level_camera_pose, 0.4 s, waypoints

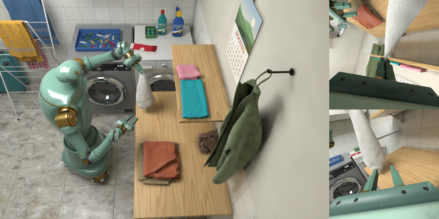R -165 1397 982, 51 21 83, 85 0 -53, 34. L -116 1186 1218, 62 45 -64, 71 3 71, 3. Base. Camera 2450, 3 80 60, 100 -3 0
R459849495551521583585500447034 L471796554562545436571503571003 B500500500

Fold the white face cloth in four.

R459849495552521583585500447034 L472797556574550455550502586000 B499500500
